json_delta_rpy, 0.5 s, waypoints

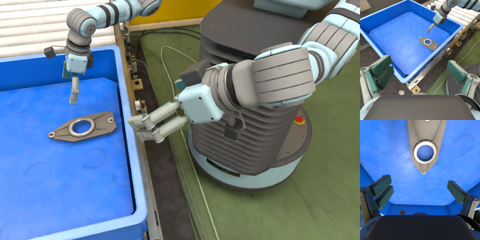R 423 -497 460, 30 -24 -92, 63 78 0, 120. L 525 -74 686, 0 -80 -60, -100 0 0, 120. Camera 799 131 1011, -59 -34 -73, -51 86 1

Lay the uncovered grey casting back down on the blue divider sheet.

{"right": {"position": {"x": -0.9, "y": -2.0, "z": 8.5}, "rotation": {"roll": 0.3, "pitch": 0.3, "yaw": 0.2}}, "left": {"position": {"x": 0.2, "y": -0.1, "z": -0.1}, "rotation": {"roll": 0.0, "pitch": 0.0, "yaw": 0.1}}}
